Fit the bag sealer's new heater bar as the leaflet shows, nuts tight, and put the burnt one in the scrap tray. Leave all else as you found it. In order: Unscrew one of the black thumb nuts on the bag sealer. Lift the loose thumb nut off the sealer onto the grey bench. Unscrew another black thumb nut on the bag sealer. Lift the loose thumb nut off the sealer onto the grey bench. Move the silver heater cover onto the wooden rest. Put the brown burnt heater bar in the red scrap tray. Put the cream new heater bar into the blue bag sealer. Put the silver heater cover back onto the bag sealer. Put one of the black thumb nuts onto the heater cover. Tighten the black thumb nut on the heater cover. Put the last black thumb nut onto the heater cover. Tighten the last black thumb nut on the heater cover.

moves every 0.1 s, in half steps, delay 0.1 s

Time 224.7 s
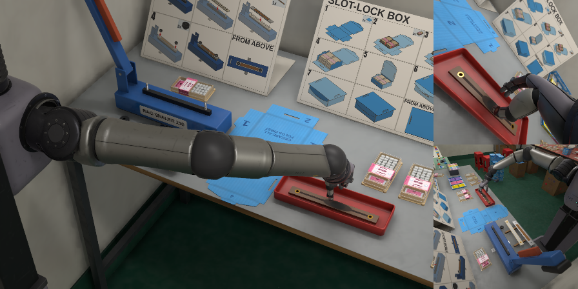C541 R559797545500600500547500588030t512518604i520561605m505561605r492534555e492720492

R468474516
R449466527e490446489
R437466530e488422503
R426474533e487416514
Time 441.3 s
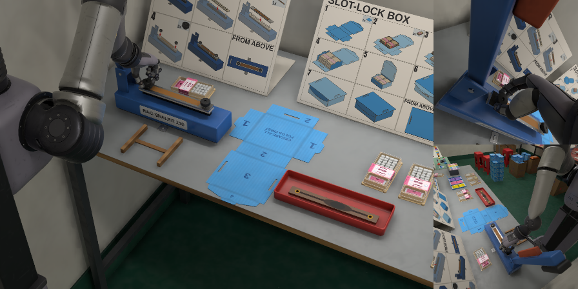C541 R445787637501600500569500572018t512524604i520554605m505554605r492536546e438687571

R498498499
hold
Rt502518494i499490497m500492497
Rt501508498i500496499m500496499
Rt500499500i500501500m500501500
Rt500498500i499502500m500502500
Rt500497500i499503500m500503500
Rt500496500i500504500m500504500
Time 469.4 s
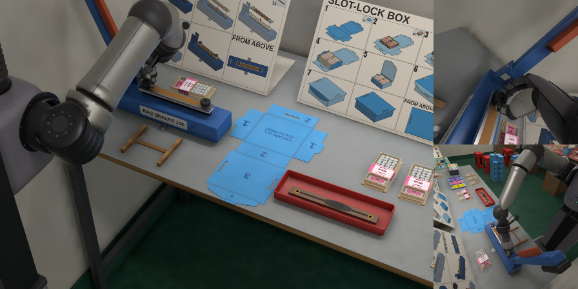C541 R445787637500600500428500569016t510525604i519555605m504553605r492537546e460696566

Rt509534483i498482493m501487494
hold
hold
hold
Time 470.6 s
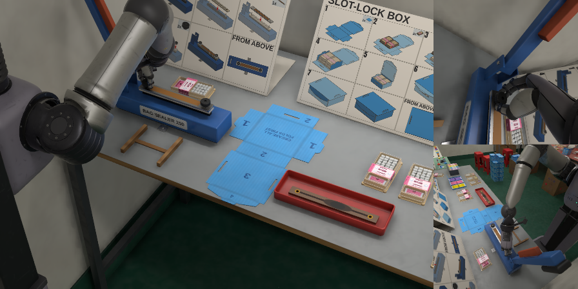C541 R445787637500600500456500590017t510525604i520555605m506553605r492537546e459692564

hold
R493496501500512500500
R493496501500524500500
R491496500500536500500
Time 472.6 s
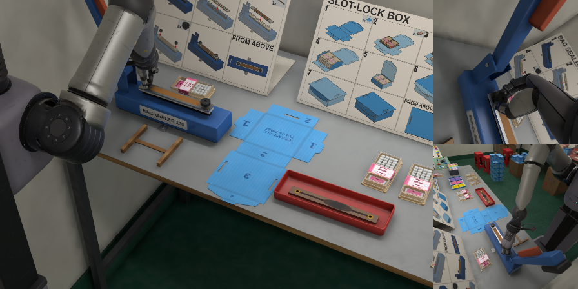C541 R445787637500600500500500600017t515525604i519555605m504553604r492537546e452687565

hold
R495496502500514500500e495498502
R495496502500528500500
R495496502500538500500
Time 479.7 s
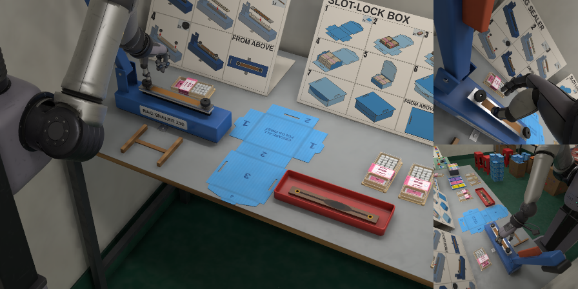C541 R452777633500600500556500583035t512516604i519563605m506563605r492534555e445679562

R534500481500456500500
R534500481500456500500
R535500479500454500500
R533500478500454500500
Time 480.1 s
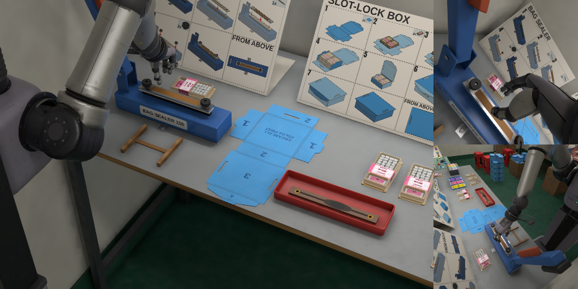C541 R458777630500600500534500594035t512516604i519563605m506563605r492534555e453679558

R532500480500454500500
R534500481500454500500
R534498481500454500500
R534498481500454500500
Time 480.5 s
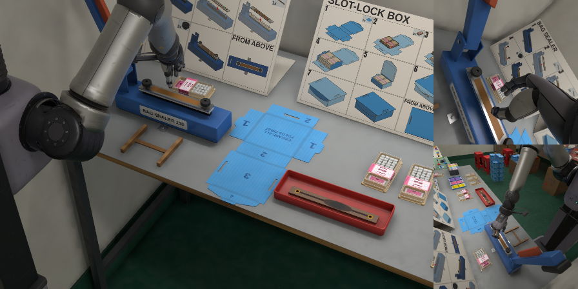C541 R463777627500600500507500600035t512516604i519563605m506563605r492534555e459679554

R534498481500454500500
R534498481500454500500
R534498481500456500500e514510498
R534498481500456500500
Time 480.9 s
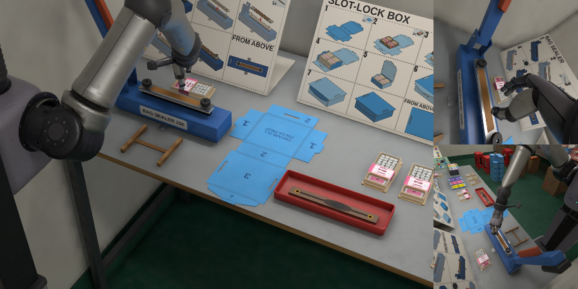C541 R469777624500600500481500598035t512516604i519563605m506563605r492534555e462680552

R532500480500456500500
R532498480500456500500
R532500480498458499500
R533498483498458499500
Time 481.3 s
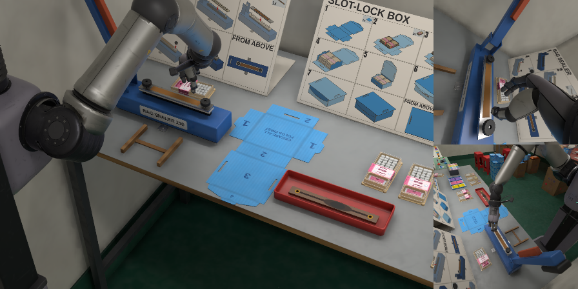C541 R476777620500600500454500589035t512516604i519563605m506563605r492534555e466683551

R533500483498458499500
R530502483500460500500
R528504483500464500500
R523508484500470500500
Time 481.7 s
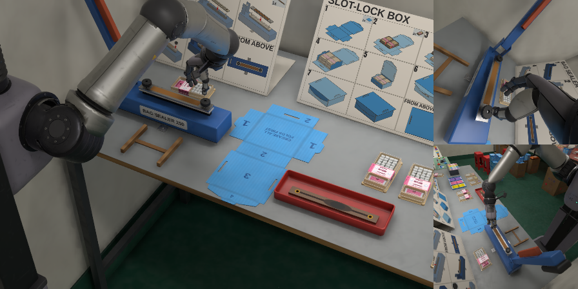C541 R481778618500600500437500577035t512516604i519563605m506563605r492534555e469687552

R519514487500480500500
R511520492500488500500
R506524496
R501524498
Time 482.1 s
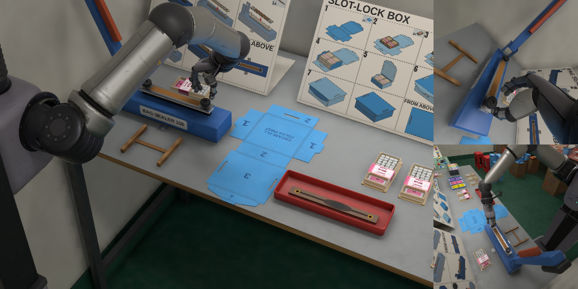C541 R484780616500600500428500569035t512516604i519563605m506563605r492534555e472691552

R497524501
R496522500
R496520500
R498518499
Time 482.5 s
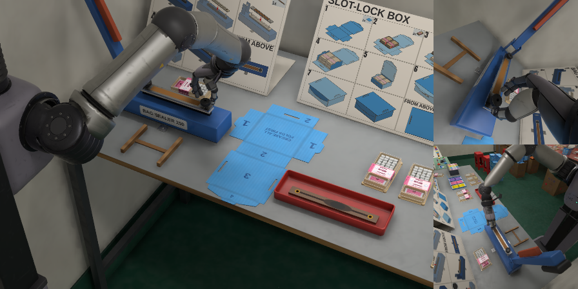C541 R484784616500600500428500569035t512516604i519563605m506563605r492534555e473694553

R498514499
R498508499
hold
hold
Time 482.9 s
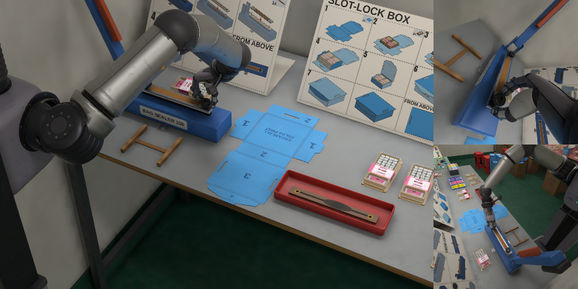C541 R484787616500600500428500569035t512516604i519563605m506563605r492534555e474696554

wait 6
Rt500503500i501497500m500497500
Rt500511500i501489500m500488500
R496500498t500511500i500489500m500488500
Rt500511500i500488500m500488500
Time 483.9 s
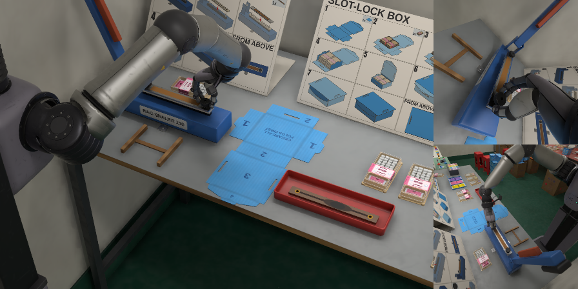C541 R484787616500600500428500569023t512521605i520557605m506557606r492534555e474696554

Rt501509497i499497498m500498498
Rt503526489i498489495m499491494r500500498
Rt506540477i496482491m499484489
Rt506541476i497480491m499482490r500500498
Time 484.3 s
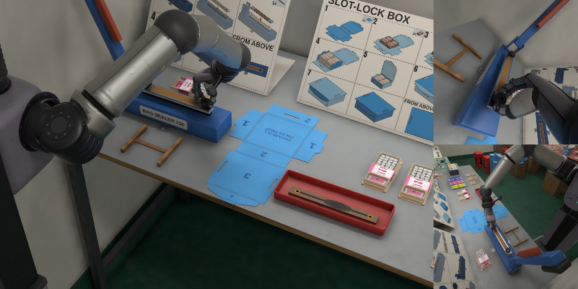C541 R485787615500600500428500569017t513524604i520555605m506554604r492534553e474696554

Rt506541476i497477491m498480490r500500498
Rr500500498
R494498495t505541475r500500498
Ri493479491r500500498
hold
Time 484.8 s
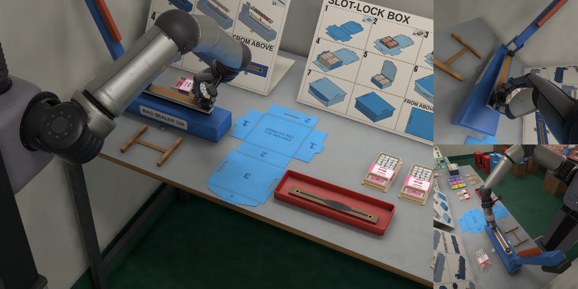C541 R485787616500600500428500570017t514524604i524553605m509553604r492534551e474696554

Rr500500498
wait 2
R494498495500508500500r500501498
R494498495500516500500
R494498495500526500500e494484495
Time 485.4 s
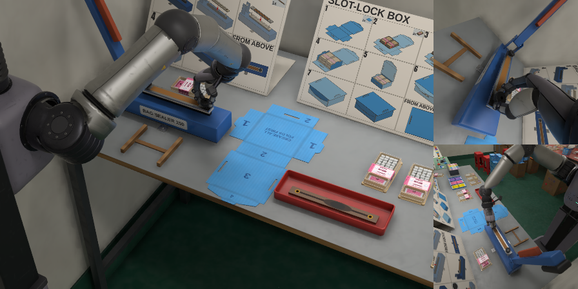C541 R485787616500600500430500571017t514524604i522554605m509553605r492535548e474695553

R495498497500530500500e494482495
R495498497500532500500
R495498497500528500500t508541475m495479489r499501500
R495498497500520500500
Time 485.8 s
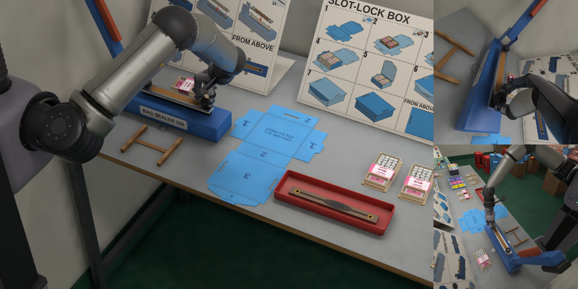C541 R485787615500600500444500583016t510525604i522553605m508554605r492535547e473692552

hold
Rt512535481i495483493m498481491r500501499
Rt512534482i495484493m499482491
Rt513537479i495481492m501481491
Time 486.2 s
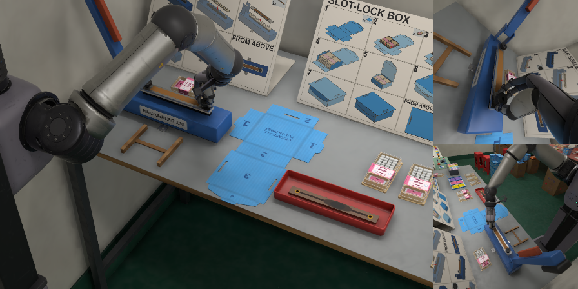C541 R484787615500600500448500585014t509526604i522554605m500550604r491537546e474691551

Rt513540475i495477489m504485492
R495498502498506499500
R495498502500512500500m502484491
R494498499500522500500
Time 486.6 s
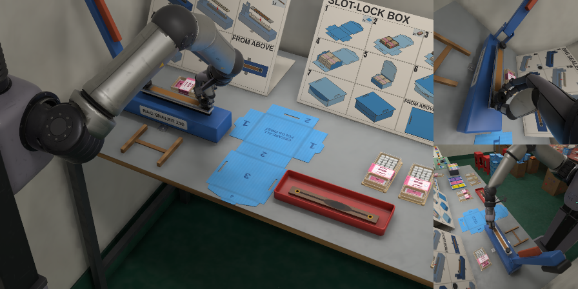C541 R485787615500600500449500586015t511525604i521555605m504551604r491537546e473691551

R492496498500528500500
R492498498500530500500
R492498498500530500500
R492496498500524500500
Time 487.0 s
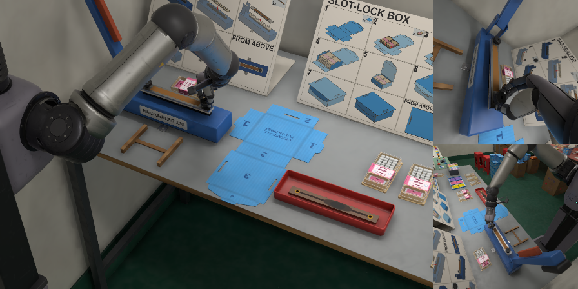C541 R485787615500600500462500593014t509526604i520555605m505551604r491537546e473690550

hold
hold
hold
hold
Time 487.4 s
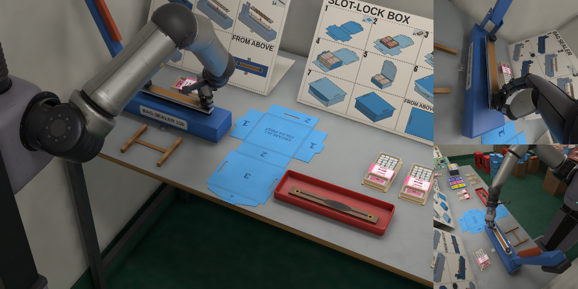C541 R485787615500600500470500595014t508526603i520554605m506551604r491537546e474689548

R492498498500508500500t515540475i496476489m499483491r500499501
R492498498500518500500
R494496499500526500500
R491496500500530500500t516539475i494474488m504493497
R491496500500530500500
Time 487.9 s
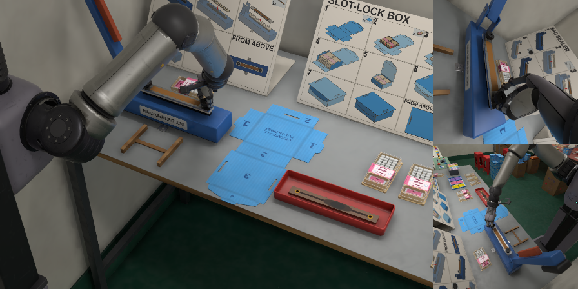C541 R485787615500600500479500598010t508528603i523554605m501546602r491536547e474688547

R491496500500528500500i493474487m503492496
Rm501489494
R485496499499510502500
R485496499
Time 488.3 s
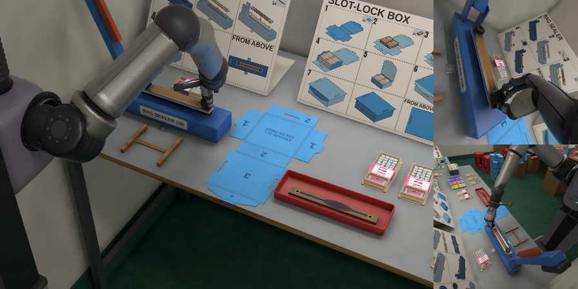C541 R486787615500600500493500600010t509529603i522555605m505547603r491536547e475688545

Rt516538475i494473486
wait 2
Rt510522491i497485495m499494497
Rt500501500i501500500m500499500
Rt500499500i501501500m500501500
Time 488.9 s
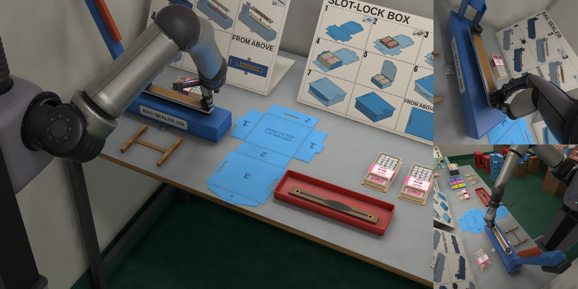C541 R486787615500600500495500600010t509528603i521555605m507547603r491536547e475688545

Rt501498500i501503500m500502500
Rt502498500i500504500m501503500
Rt503493500i500508500m501509500r500499502
Rt505485500i499512500m500518501r500499504
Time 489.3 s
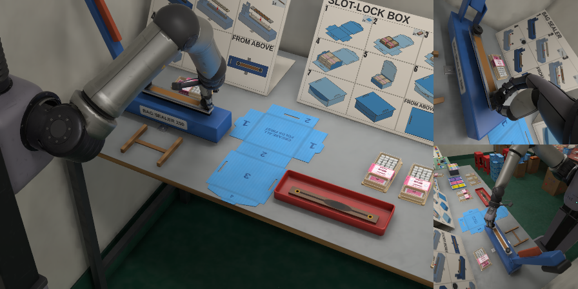C541 R486787615500600500495500600017t507524603i522558605m506550603r491536547e475687545

Rt505484501i498507500m500520501r500499504
Rt503491501m498512501r500499505
Rt501499501m499502501r500499504
Rm499497500r500499504
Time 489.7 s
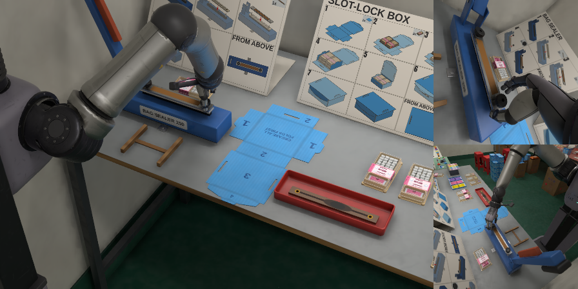C541 R484787615500600500494500600046t513509604i520567605m506570605r491534552e475687546

Rm500497500
hold
Rt500501500
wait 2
R498486499
